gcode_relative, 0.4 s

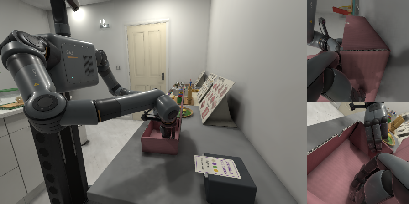R 554 -41 19, 1 0 -100, -4 100 0, 6, tips 17 36 124, 24 58 124, 6 58 125, -14 58 121. L 547 120 42, 79 -11 -61, -3 98 -21, 14, tips 17 -34 122, 25 -66 124, 6 -64 124, -13 -42 60. Base. Camera 637 -622 362, -23 94 -25, 97 23 -2

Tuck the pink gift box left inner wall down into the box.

T1 G91 G1 X0.0 Y0.0 Z0.0 A0.0 B0.0 C0.0 S13.4
T1 M100 (thumb) 0.8 -0.9 -0.2
T2 G91 G1 X-0.6 Y0.1 Z1.2 A-6.7 B0.1 C-0.3 S0.4
T2 M100 (thumb) 0.8 -5.7 -2.4
T2 M100 (index) -1.1 2.8 -0.7
T2 M100 (middle) 0.0 3.4 -1.4
